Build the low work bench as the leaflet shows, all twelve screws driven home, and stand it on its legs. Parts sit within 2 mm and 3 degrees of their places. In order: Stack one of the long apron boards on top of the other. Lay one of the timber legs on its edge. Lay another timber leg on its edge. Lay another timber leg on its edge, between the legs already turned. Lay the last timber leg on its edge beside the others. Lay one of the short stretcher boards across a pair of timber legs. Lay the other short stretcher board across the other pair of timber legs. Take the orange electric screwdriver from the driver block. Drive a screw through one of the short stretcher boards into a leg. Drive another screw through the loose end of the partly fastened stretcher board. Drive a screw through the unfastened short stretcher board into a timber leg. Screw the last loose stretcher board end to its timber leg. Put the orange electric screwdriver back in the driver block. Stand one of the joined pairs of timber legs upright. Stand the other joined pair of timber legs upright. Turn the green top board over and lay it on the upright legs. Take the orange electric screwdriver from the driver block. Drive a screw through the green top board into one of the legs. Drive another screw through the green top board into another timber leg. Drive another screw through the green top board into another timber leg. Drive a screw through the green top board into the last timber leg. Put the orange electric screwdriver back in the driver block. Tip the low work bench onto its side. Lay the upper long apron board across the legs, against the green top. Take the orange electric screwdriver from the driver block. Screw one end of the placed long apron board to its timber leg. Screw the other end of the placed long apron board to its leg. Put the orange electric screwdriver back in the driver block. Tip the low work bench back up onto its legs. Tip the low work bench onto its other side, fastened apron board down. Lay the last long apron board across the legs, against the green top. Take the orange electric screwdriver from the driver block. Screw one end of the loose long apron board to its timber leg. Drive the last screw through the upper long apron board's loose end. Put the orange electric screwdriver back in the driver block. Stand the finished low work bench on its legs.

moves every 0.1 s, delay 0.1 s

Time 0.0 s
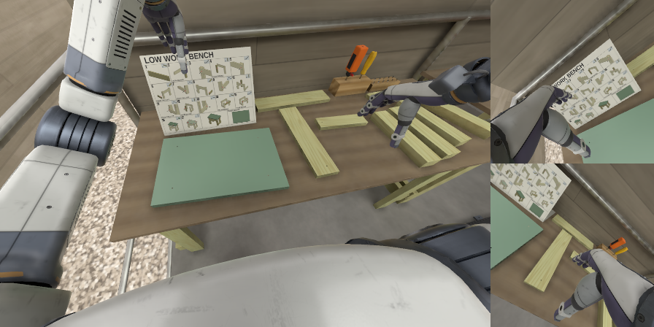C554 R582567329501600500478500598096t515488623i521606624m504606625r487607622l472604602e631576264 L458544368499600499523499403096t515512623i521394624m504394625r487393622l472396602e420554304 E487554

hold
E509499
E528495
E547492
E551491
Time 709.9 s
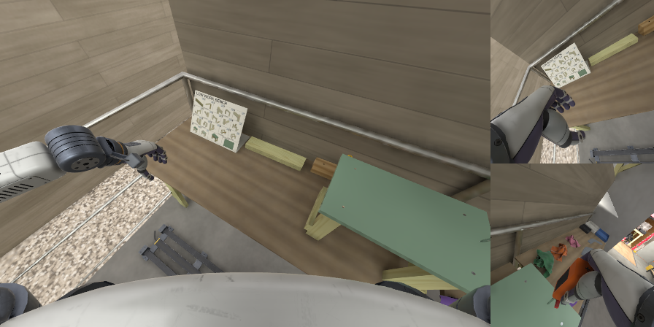C552 R664580277517598510596485475038t511512628i520565627m499565632r490541557l478541552e628531194 L427605328498600500476499403054t515487625i521419626m504418625r487419622l473416609e359554248 E500552

hold
B498498502
B495492506
B490484513
B484475521
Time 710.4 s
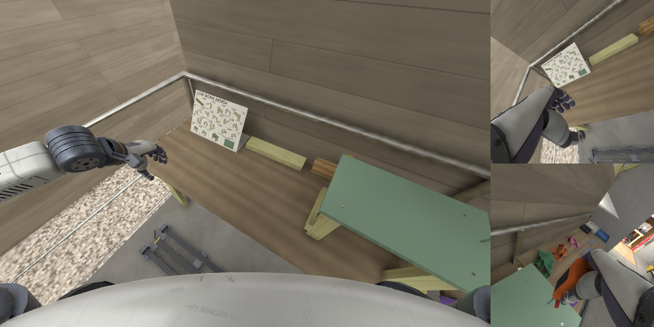C552 R664580276518598510596485475038t511512628i520565627m499565632r490541557l478541552e629531193 L427605328498600500476499403054t515487625i521419626m504418625r487419622l473416609e360553246 E500552

B479466528
B473460533
B468455538
B464451542
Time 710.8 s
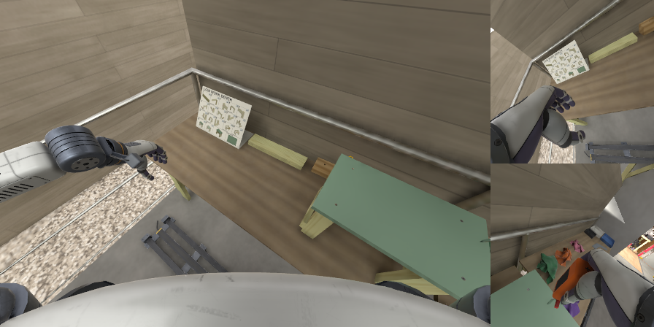C552 R664580276518598510596485475038t511512628i520565627m499565632r490541557l478541552e631531193 L427605328499600500476499403054t515487625i521419626m504418625r487419622l473416609e361553244 E500552

B460448545
B457449546
B454450547
B454452547
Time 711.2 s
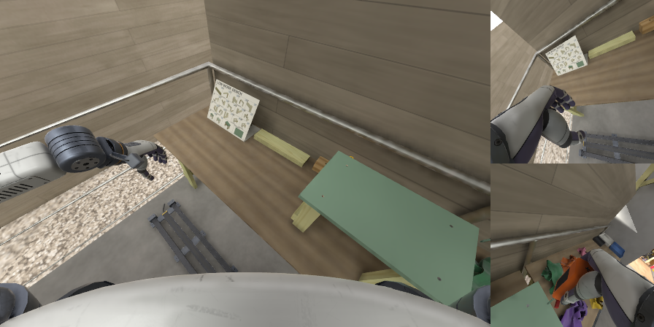C552 R664580276518598510596485475038t511512628i520565627m499565632r490541557l478541552e628531193 L427605328498600500476499403054t515487625i521419626m504418625r487419622l473416609e359553247 E500552

B454455545
B455460542
B458465538
B463470533
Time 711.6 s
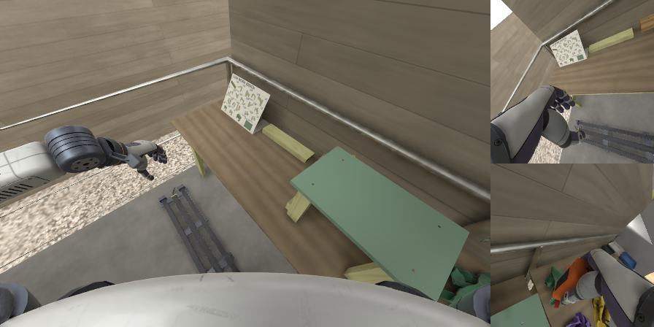C552 R664580277517598510596486475038t511512628i520565627m499565632r490541557l478541552e629531193 L426605328498600500476500403054t515487625i521419626m504418625r487419622l473416609e360554244 E500552

B470477526
B477484520
B485490514
B493495507
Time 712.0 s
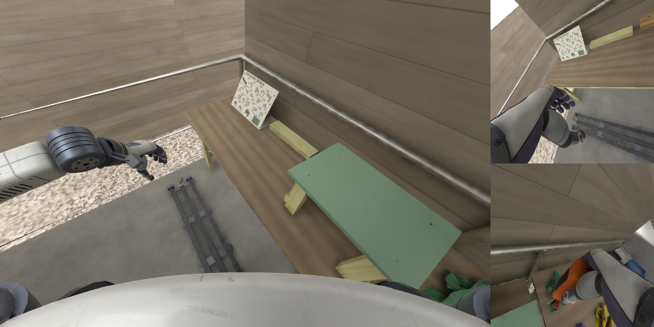C551 R664580277517598510596486475038t511512628i520565627m499565632r490541557l478541552e627531194 L426605328498600500476500403054t515487625i521419626m504418625r487419622l473416609e358554249 E500552

hold
hold
hold
hold
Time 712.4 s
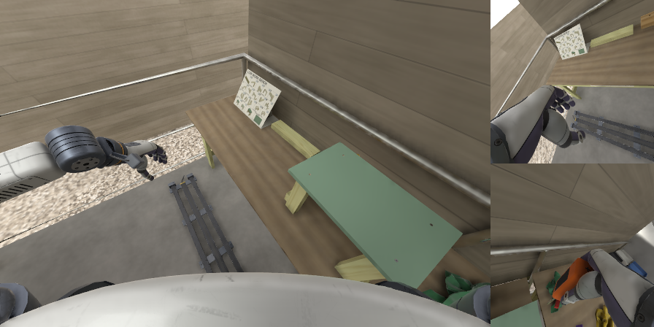C552 R664580276518598510596485475038t511512628i520565627m499565632r490541557l478541552e628531193 L427605328498600500476499403054t515487625i521419626m504418625r487419622l473416609e359554247 E500552

hold
hold
hold
R499499501
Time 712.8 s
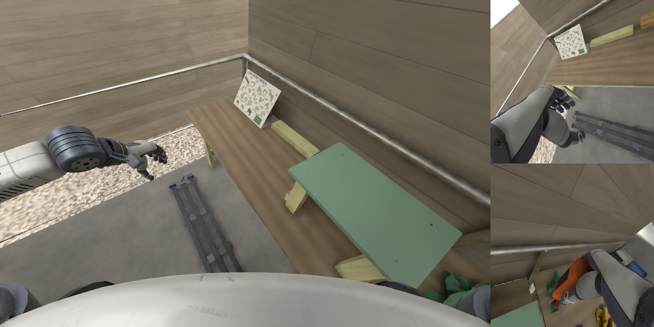C552 R664580277518598510596485475038t511512628i520565627m499565632r490541557l478541552e627531194 L426605328498600500476499403054t515487625i521419626m504418625r487419622l473416609e358554248 E500552

hold
hold
R498499506500499500500 L502499499
R497499514500498500500 L504499498
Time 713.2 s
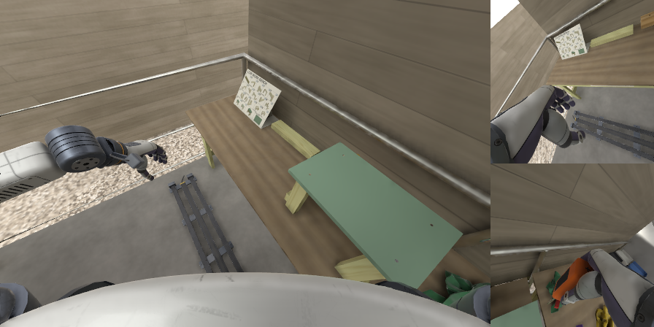C552 R664580276518598510596485475038t511512628i520565627m499565632r490541557l478541552e628531193 L427605328498600500476499403054t515487625i521419626m504418625r487419622l473416609e359554248 E500552

R495500528500495500500 L506498498
R494502541500492500500 L507498499500501500500
R492503551500490500500 L507499499
R491502555500488500500 L505500499
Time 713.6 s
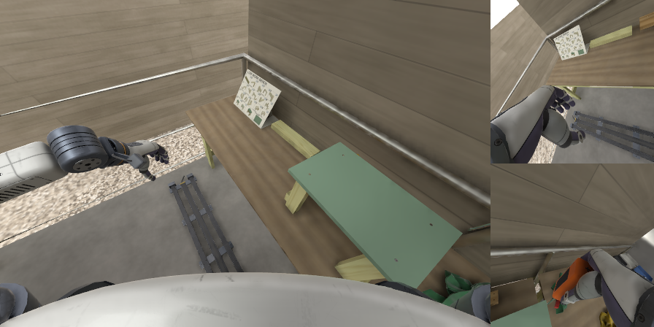C552 R662580284517598511597485480038t511512628i520565627m499565632r490541557l478541552e632533202 L428604328498600500476500403054t515487625i521419626m504418625r487419622l473416609e359554249 E500552

R491501557500487500500 L503500499
R493502557500487500500
R494507555501488500500
R495515551501488499500
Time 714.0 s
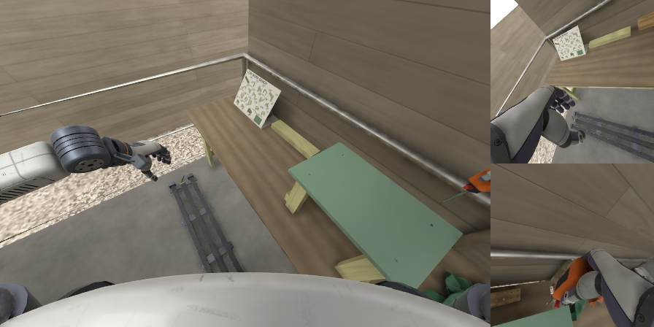C552 R659582309514598513599486498038t511512628i520565627m499565632r490541557l478541552e638539219 L430604327498600500475499403054t515487625i521419626m504418625r487419622l473416609e359555250 E500552

R495526545501488499500
R495535540500487500500
R495542535500487500500
R494545534501488500500
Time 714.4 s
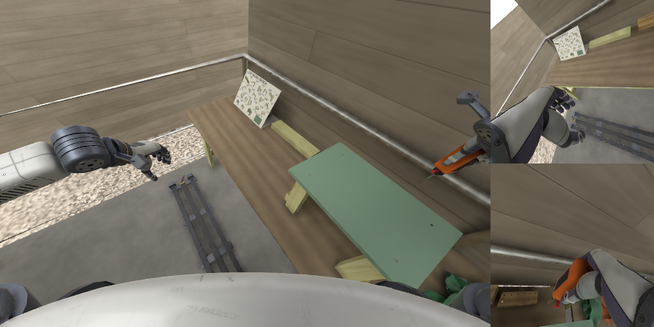C552 R657592329512598515598486515038t511512628i520565627m499565632r490541557l478541552e640545233 L430604327498600500475499403054t515487625i521419626m504418625r487419622l473416609e359555250 E500552

R493546533501488500500
R492548534501487500500
R493547533501487500500
R494547533501487500500
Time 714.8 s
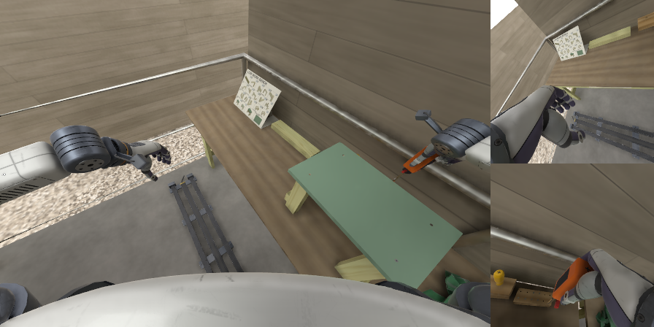C552 R654611343509598518594486532038t511512628i520565627m499565632r490541557l478541552e640552244 L430604327498600500475499403054t515487625i521419626m504418625r487419622l473416609e359555250 E500552

R495546533501488500500e493520528
R495547533500488499500
R495544531501488499500
R495545527500489500500
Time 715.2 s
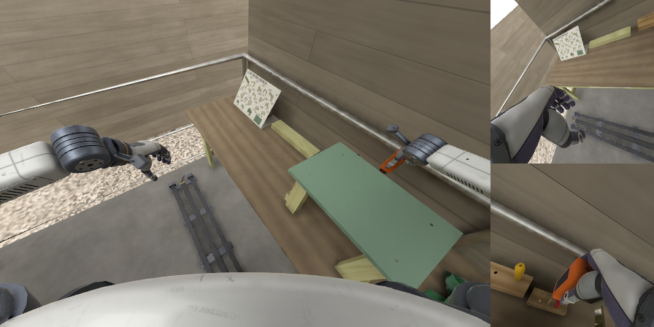C552 R651628355506598519588486546038t511512628i520565627m499565632r490541557l478541552e637561256 L430604327498600500475499403054t515487625i521419626m504418625r487419622l473416609e359555250 E500552

R497538520501492500500
R498531514501494500500
R500520506
R501512502
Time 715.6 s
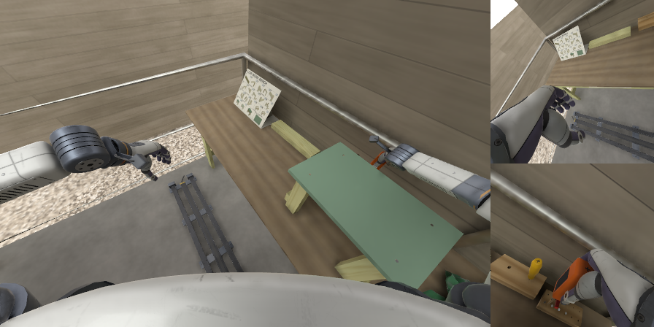C552 R649645365504598519581486557038t511512628i520565627m499565632r490541557l478541552e632570264 L430604327498600500475499403054t515487625i521419626m504418625r487419622l473416609e359555250 E500552

hold
R500500500500499500500
hold
R500499499500500500500
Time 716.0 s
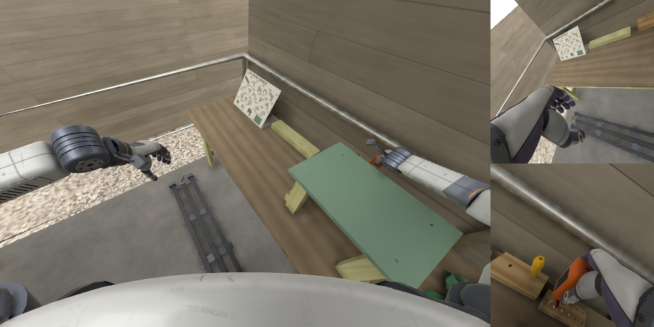C552 R650650367503598520579485559038t511512628i520565627m499565632r490541557l478541552e631572266 L430604327498600500475499403054t515487625i521419626m504418625r487419622l473416609e359555250 E500552

hold
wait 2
R501497502501500498500
R503496503501500497500
R503498503
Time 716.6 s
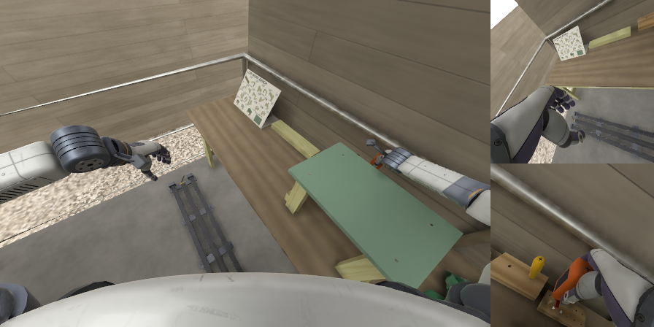C552 R650650367505598521579484559038t511512628i520565627m499565632r490541557l478541552e631572266 L430604327498600500475499403054t515487625i521419626m504418625r487419622l473416609e359555250 E500552

R502500501
hold
hold
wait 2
R500499500
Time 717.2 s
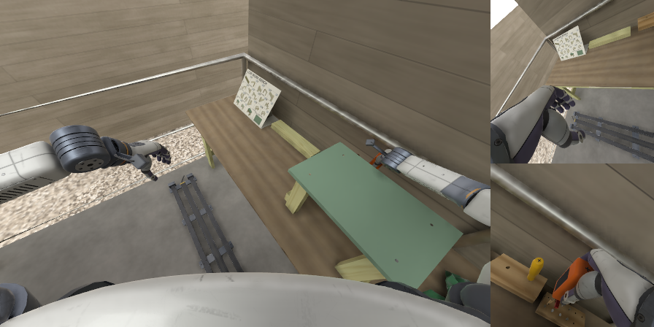C552 R651650368506598521579483559038t511512628i520565627m499565632r490541557l478541552e630572266 L430604327498600500475499403054t515487625i521419626m504418625r487419622l473416609e359555250 E500552

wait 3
R499502500
R499506501
R499508501
R499508501
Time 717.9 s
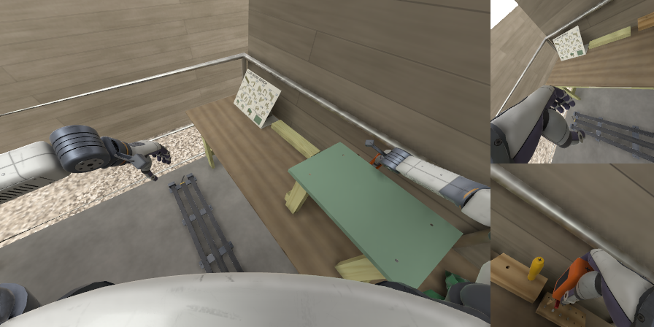C552 R651651368506598521579483559038t511512628i520565627m499565632r490541557l478541552e630573267 L430604327498600500475499403054t515487625i521419626m504418625r487419622l473416609e359555250 E500552

R500508500
R500507500
R500506500
R500505500
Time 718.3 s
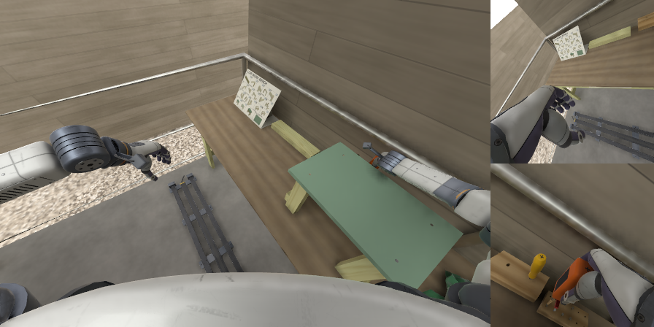C552 R651655368506598521579483559038t511512628i520565627m499565632r490541557l478541552e629575268 L430604327498600500475499403054t515487625i521419626m504418625r487419622l473416609e359555250 E500552

R500506499
R500508499
hold
hold
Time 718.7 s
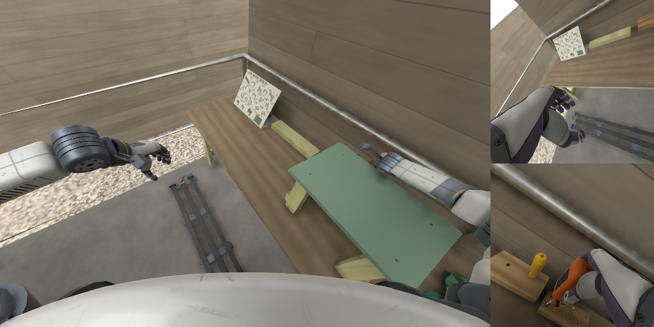C552 R652656369506597521579482559038t511512628i520565627m499565632r490541557l478541552e629576269 L430604327498600500475500403054t515487625i521419626m504418625r487419622l473416609e360555251 E500552

hold
hold
hold
hold
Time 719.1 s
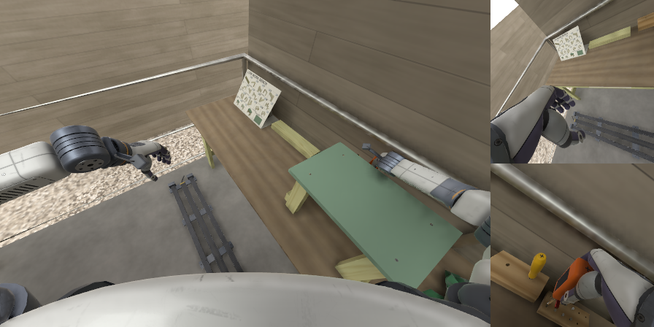C552 R652656369506598521579482559038t511513628i520565627m499565632r490541557l478541552e629576269 L430604327498600500475500403054t515487625i521419626m504418625r487419622l473416609e360555251 E500552

R499509500
hold
hold
hold
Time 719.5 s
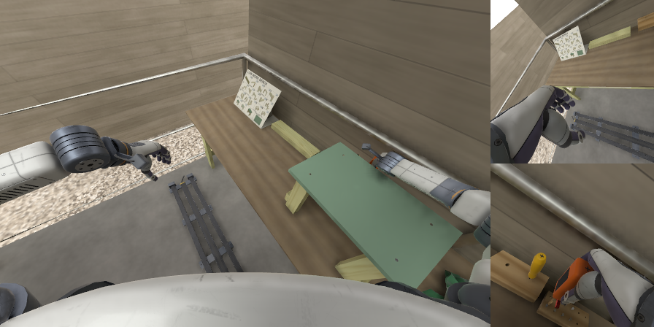C552 R652656369506598521579482559038t510513627i520565627m499565632r490541557l478541552e629576270 L430604327498600500475500403054t515487625i521419626m504418625r487419622l473416609e360555251 E500552

hold
hold
R500506500
R500504501
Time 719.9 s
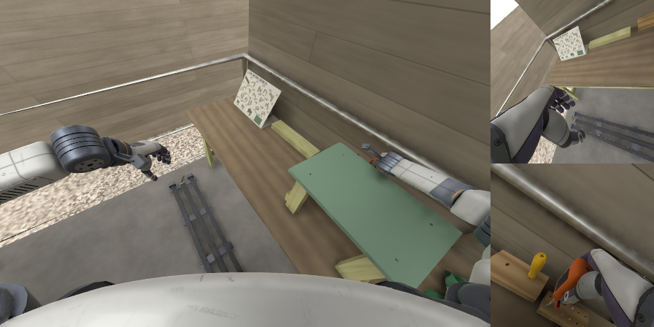C552 R652656369506598521579482559038t510512627i520565627m498565632r490541557l478541552e629576270 L430604327498600500475500403054t515487625i521419626m504418625r487419622l473416609e360555251 E500552

R500502501
R499499501
R500497500
R500494500
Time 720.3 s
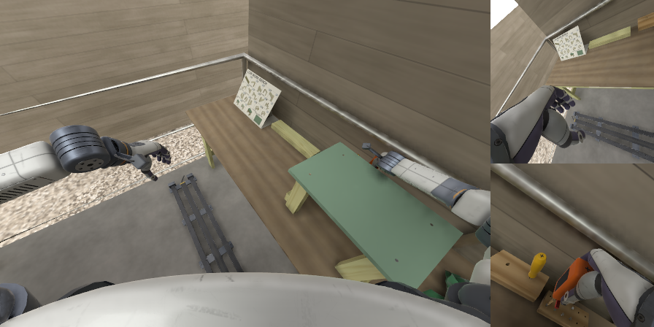C552 R651656369506598520579483559038t510512627i520565627m499565632r490541557l478541552e628576269 L430604327498600500475499403054t515487625i521419626m504418625r487419622l473416609e359555250 E500552

R500490500
R499488500
R499486499
R500484500e504490498
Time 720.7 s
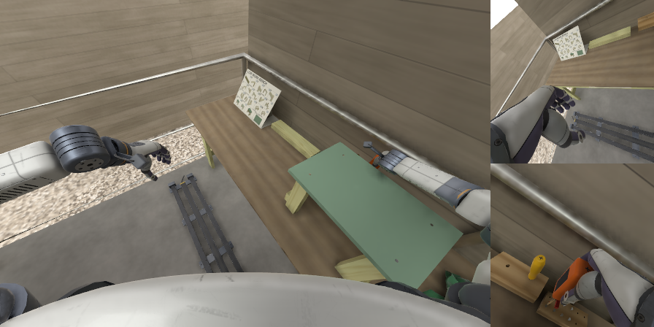C552 R651653369506598521579483559038t511512627i520565627m499565632r490541557l478541552e629575268 L430604327498600500475499403054t515487625i521419626m504418625r487419622l473416609e359555250 E500552

R501483500e504490498
R500483500e504491497
R499478499e506489495
R499470500
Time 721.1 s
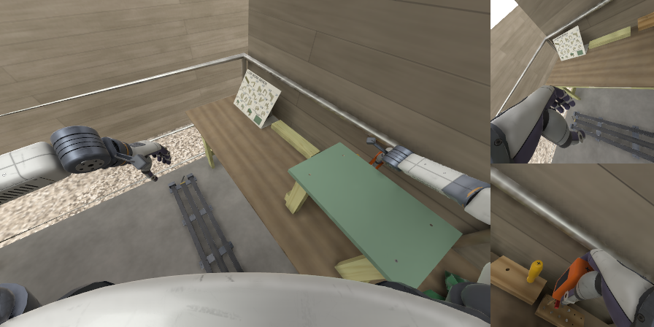C552 R651647369506598521579483559038t511512627i520565627m499565632r490541557l478541552e631571266 L430604327498600500475499403054t515487625i521419626m504418625r487419622l473416609e359555250 E500552

R499467500
R500469500
R500480500
hold
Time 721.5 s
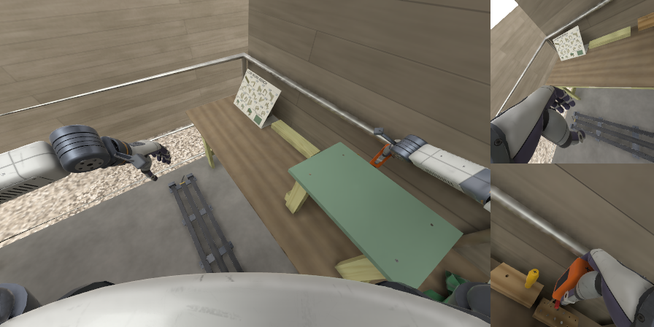C552 R651635369506598521579483559038t511512627i520565627m499565632r490541557l478541552e633566264 L430604327498600500475499403054t515487625i521419626m504418625r487419622l473416609e359555250 E500552

hold
hold
hold
hold
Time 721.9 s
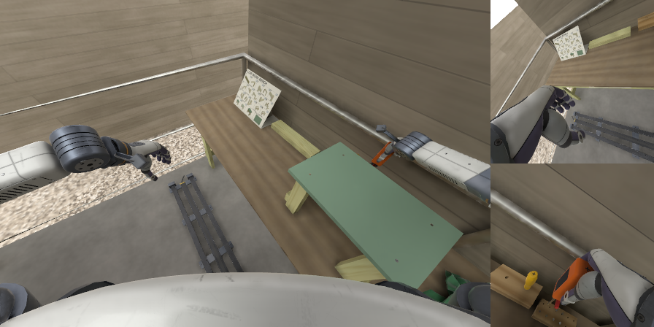C552 R651633369506598521579483559038t511512627i520565627m499565632r490541557l478541552e633565263 L430604327498600500475499403054t515487625i521419626m504418625r487419622l473416609e359555250 E500552

R499505499
R498513499
R497523498500501500500
R496527497
R497527497
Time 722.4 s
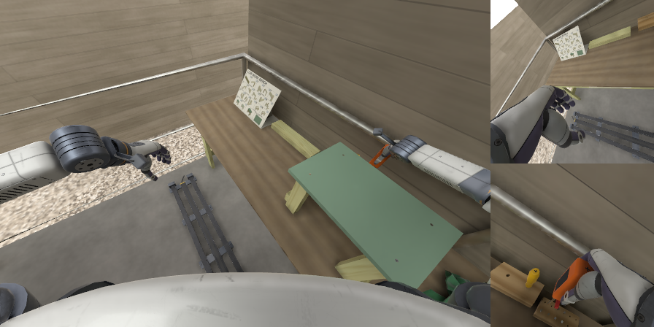C552 R650638369506598521579483559038t511512627i520565627m499565632r490541557l478541552e633567264 L430604327498600500475499403054t515487625i521419626m504418625r487419622l473416609e359555250 E500552

R499524498
R501517499
R500512499
R500505500
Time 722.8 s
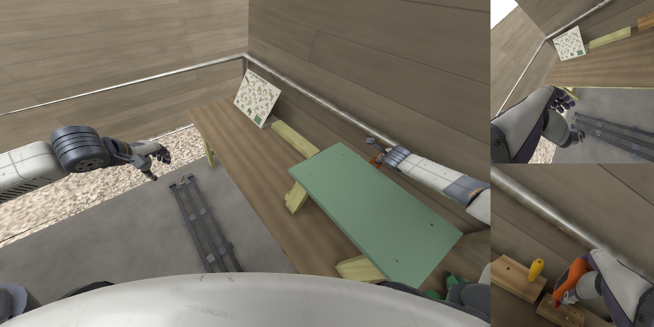C552 R650649368506598521579483558038t511512627i520565627m499565632r490541557l478541552e631572266 L430604327498600500475499403054t515487625i521419626m504418625r487419622l473416609e359555250 E500552

hold
hold
hold
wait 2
R501502500
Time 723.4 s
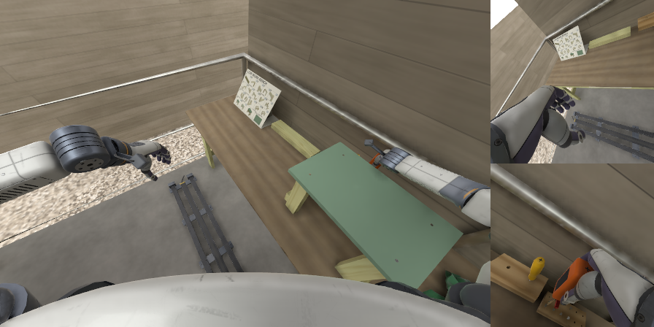C552 R650650368506598521579483558038t511512627i520565627m499565632r490541557l478541552e630573267 L430604327498600500475499403054t515487625i521419626m504418625r487419622l473416609e359555250 E500552

R502506500
R501509500
R500509501
R500509501
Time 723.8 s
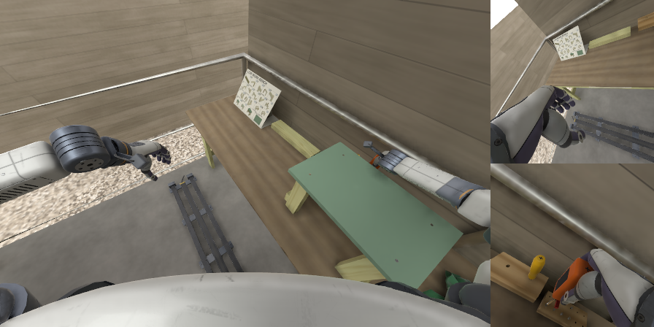C552 R651653368506598521579483558038t511512627i520565627m499565632r490541557l478541552e629574267 L430604327498600500475499403054t515487625i521419626m504418625r487419622l473416609e359555250 E500552

R500508500
R500507499
R500506499
hold
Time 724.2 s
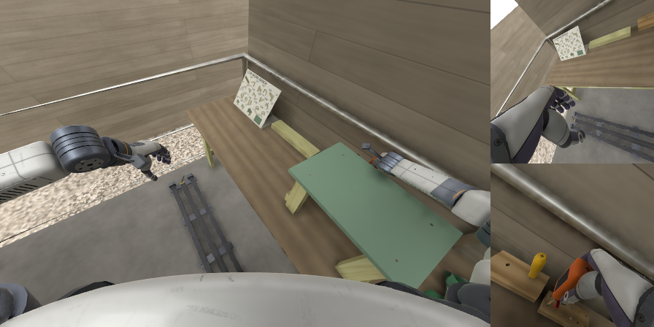C552 R651656369506598521580483558038t511512627i520565627m499565632r490541557l478541552e629576269 L430604327498600500475500403054t515487625i521419626m504418625r487419622l473416609e359555250 E500552

L501500501
hold
hold
hold
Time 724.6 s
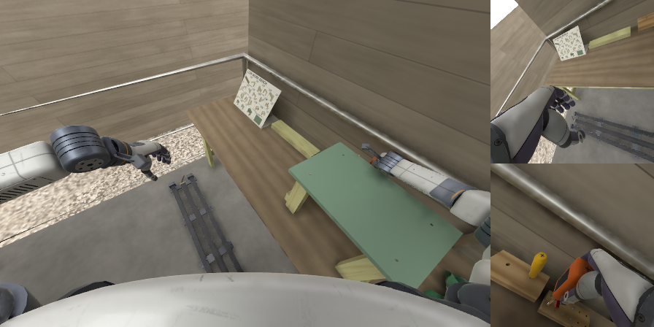C552 R651656369506598521580483558038t511512627i520565627m499565632r490541557l478541552e628576269 L430604327498600500475499403054t515487625i521419626m504418625r487419622l473416609e359555250 E500552

hold
R500502500
R500499501e500497502
R500498501e501495501
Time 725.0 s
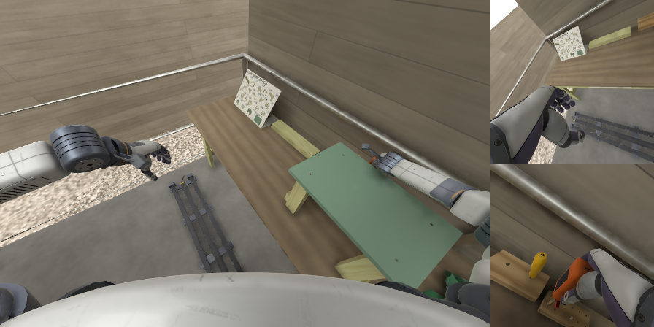C552 R651656369506598521579483558038t511512627i520565627m499565632r490541557l478541552e628576269 L430604327498600500475500403054t515487625i521419626m504418625r487419622l473416609e359555250 E500552

R500496500
R500493500
R500490500
R500490500
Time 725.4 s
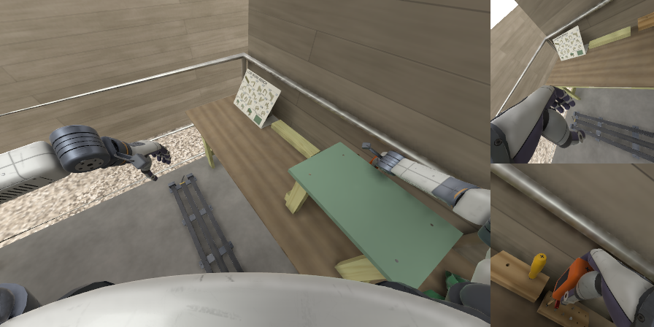C552 R651655369506598521579483558038t511512627i520565627m499565632r490541557l478541552e628575269 L430604327498600500475499403054t515487625i521419626m504418625r487419622l473416609e359555250 E500552

R500489499
R499487499
R499485499
R499484499
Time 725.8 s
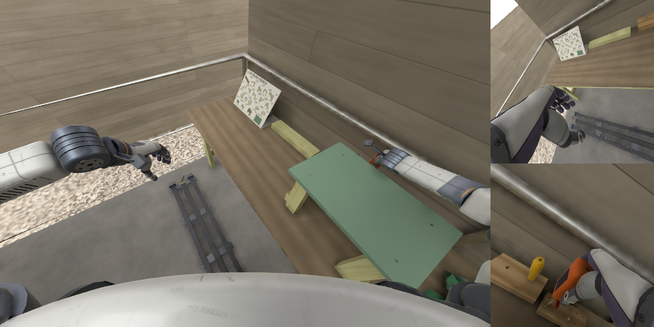C552 R651651368506598521579483558038t511512627i520565627m499565632r490541557l478541552e630573267 L430604327498600500475499403054t515487625i521419626m504418625r487419622l473416609e359555250 E500552

R499483499
R500477499
R500472499
R500468499
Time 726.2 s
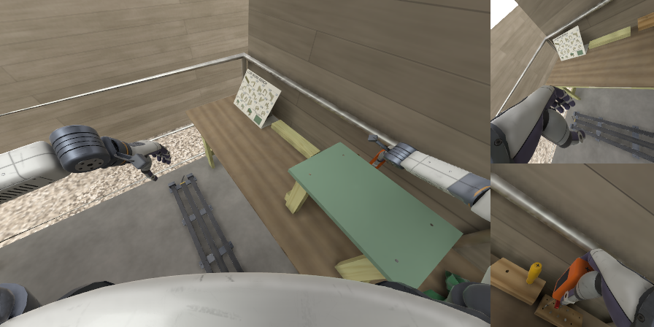C552 R651645368506598521580483558038t511512627i520565627m499565632r490541557l478541552e631570266 L430604327498600500475499403054t515487625i521419626m504418625r487419622l473416609e359555250 E500552

R500470499
R499480500
hold
hold
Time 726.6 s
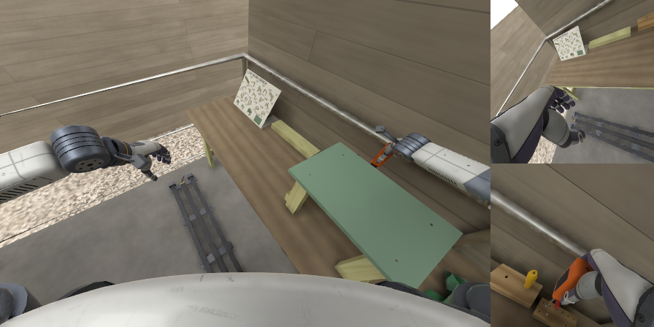C552 R651634368506598521579483558038t511512627i520565627m499565632r490541557l478541552e634566263 L430604327498600500475499403054t515487625i521419626m504418625r487419622l473416609e359555250 E500552

hold
hold
R500499499
hold
hold
